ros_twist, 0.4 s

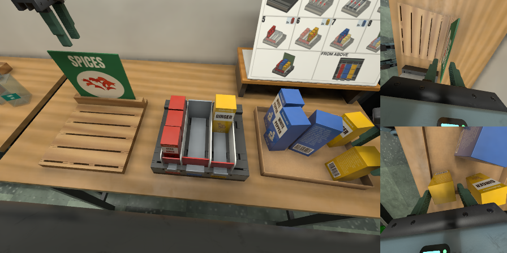R 393 -407 927, 0 0 -100, 100 9 0, 65. L 574 333 1090, 0 0 -100, 100 0 0, 28. Base. Camera 192 6 1284, 58 5 -81, 8 -100 0

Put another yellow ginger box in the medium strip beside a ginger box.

right_twist: {linear: {x: 0.000, y: 0.001, z: 0.007}, angular: {x: 0.00, y: 0.01, z: 0.00}}
right_gripper: {position: 0.045}
left_twist: {linear: {x: 0.000, y: 0.000, z: 0.000}, angular: {x: 0.00, y: 0.00, z: 0.00}}
left_gripper: {position: 0.028}
cmd_vel: {linear: {x: 0.000, y: 0.000}, angular: {z: 0.000}}
